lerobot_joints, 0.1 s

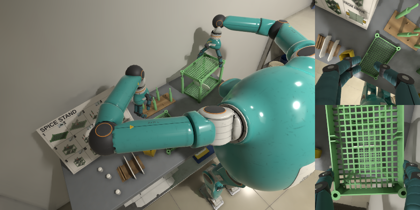R joints 72 57 -53 90 94 -91 33, 491 -200 182, -6 21 -98, 97 23 -1, 126, tips 0 -78 143, 12 78 144, -12 79 143. L joints 73 93 -61 122 -80 85 -16, 357 338 218, -1 0 -100, 46 -89 0, 26, tips 0 22 145, 12 -21 147, -12 -21 147. Torso joints 487. Base. Camera -174 498 883, 60 -26 -76, -52 -85 -12
{"right_j1.pos": 72.0, "right_j2.pos": 57.2, "right_j3.pos": -53.2, "right_j4.pos": 89.9, "right_j5.pos": 93.5, "right_j6.pos": -91.0, "right_j7.pos": 33.0, "right_grip.pos": 100, "right_thumb_x.pos": 0.0, "right_thumb_y.pos": -78.1, "right_thumb_z.pos": 143.2, "right_index_x.pos": 11.5, "right_index_y.pos": 78.1, "right_index_z.pos": 143.8, "right_middle_x.pos": -11.5, "right_middle_y.pos": 78.7, "right_middle_z.pos": 143.4, "left_j1.pos": 72.8, "left_j2.pos": 92.9, "left_j3.pos": -61.4, "left_j4.pos": 122.0, "left_j5.pos": -80.0, "left_j6.pos": 85.4, "left_j7.pos": -15.6, "left_grip.pos": 21, "left_thumb_x.pos": 0.0, "left_thumb_y.pos": 22.2, "left_thumb_z.pos": 145.1, "left_index_x.pos": 11.5, "left_index_y.pos": -21.5, "left_index_z.pos": 146.6, "left_middle_x.pos": -11.5, "left_middle_y.pos": -21.3, "left_middle_z.pos": 147.0, "t1.pos": 486.6, "forward.pos": 0.0, "left.pos": 0.0, "turn_left.pos": 0.0}

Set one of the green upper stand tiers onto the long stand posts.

{"right_j1.pos": 71.5, "right_j2.pos": 57.0, "right_j3.pos": -53.2, "right_j4.pos": 89.9, "right_j5.pos": 93.2, "right_j6.pos": -90.5, "right_j7.pos": 32.9, "right_grip.pos": 99, "right_thumb_x.pos": 0.0, "right_thumb_y.pos": -43.7, "right_thumb_z.pos": 150.9, "right_index_x.pos": 11.5, "right_index_y.pos": 50.4, "right_index_z.pos": 151.7, "right_middle_x.pos": -11.5, "right_middle_y.pos": 51.1, "right_middle_z.pos": 151.3, "left_j1.pos": 72.8, "left_j2.pos": 92.9, "left_j3.pos": -61.4, "left_j4.pos": 122.0, "left_j5.pos": -80.0, "left_j6.pos": 85.3, "left_j7.pos": -15.6, "left_grip.pos": 21, "left_thumb_x.pos": 0.0, "left_thumb_y.pos": 22.0, "left_thumb_z.pos": 145.1, "left_index_x.pos": 11.5, "left_index_y.pos": -21.3, "left_index_z.pos": 146.7, "left_middle_x.pos": -11.5, "left_middle_y.pos": -21.2, "left_middle_z.pos": 147.0, "t1.pos": 486.6, "forward.pos": 0.1, "left.pos": 0.0, "turn_left.pos": 0.0}
